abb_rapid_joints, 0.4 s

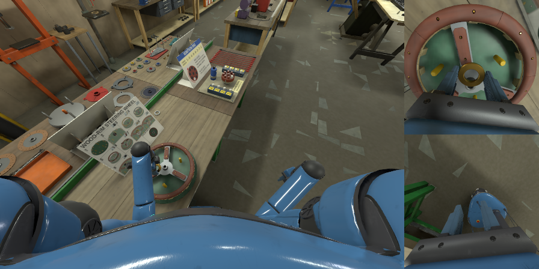R joints 50 -7 120 0 -113 -159, 273 -442 101, 0 0 -100, -94 -34 0, 40. L joints 8 -7 120 0 -113 -86, 374 261 100, 0 1 -100, 98 22 0, 57. Torso joints 789. Base. Camera 101 -1 848, 55 -1 -83, -2 -100 0
T_ROB_R: MoveAbsJ [49.5,-7.4,120.4,-0.1,-113.1,-159.2], vmax, fine, tool0;
T_ROB_R: g_MoveTo 40.4;
T_ROB_L: MoveAbsJ [8.4,-7.4,120.4,-0.5,-113.0,-86.1], vmax, fine, tool0;
T_ROB_L: g_MoveTo 56.5;
Set_torso [789.2];
Set_base [0.0,0.0,0.0];

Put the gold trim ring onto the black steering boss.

T_ROB_L: MoveAbsJ [0.6,-5.9,117.1,0.0,-111.1,-78.1], vmax, fine, tool0;
T_ROB_L: g_MoveTo 47.0;
Set_base [0.1,-0.1,0.0];
